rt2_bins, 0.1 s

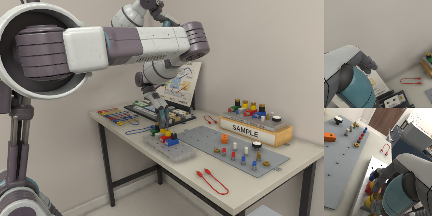R 560 43 945, -1 -6 -100, -22 -97 6, 13, tips 22 41 153, 34 76 154, 8 73 154. L 752 160 1325, 0 0 -100, -100 0 0, 119, tips 22 14 152, 30 -130 154, 6 -130 154. Camera -126 -869 1372, 58 76 -29, 78 -62 -7

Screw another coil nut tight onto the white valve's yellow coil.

0 128 128 128 128 128 85 255 128 128 128 128 128 128 128 128 128 128 128 128 128 128 128 0 128 128 128 128 128 128 128 128 128
